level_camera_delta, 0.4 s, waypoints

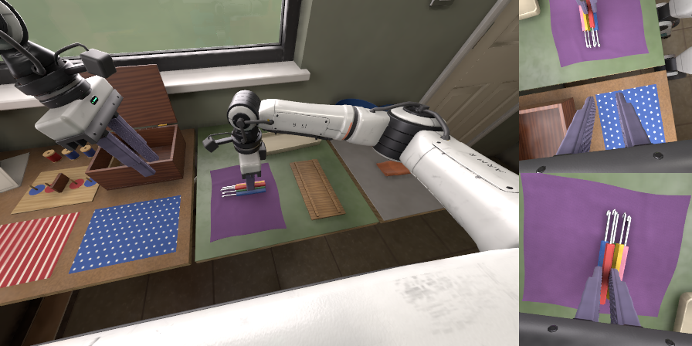R -30 455 311, 0 100 0, -17 0 99, 12. L -251 296 258, 20 98 4, 17 1 -99, 32. Base. Head -10 52. Camera 498, 0 79 62, 100 0 0

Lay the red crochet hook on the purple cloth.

R500507501500500499497 L500500500500500500500 B500500500 E495499
